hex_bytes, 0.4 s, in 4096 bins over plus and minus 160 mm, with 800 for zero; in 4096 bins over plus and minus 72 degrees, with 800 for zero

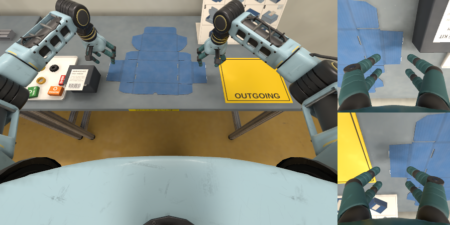R 181 493 474, 1 99 17, -100 0 3, 54, tips 19 -36 131, 19 35 131, -19 35 131, -19 -35 131. L -289 492 490, 1 98 18, -100 0 4, 55, tips 19 36 131, 19 -35 131, -19 -35 131, -19 35 131. Base. Head 0 66. Camera 1419, 0 91 40, 100 0 0

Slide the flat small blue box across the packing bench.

58A8558D28077207FEAF480085E7FD8007887F48007887F48008837F858C7DE8D68007198009AD8007BF80980084A80480084A8048007B6804800800800800800
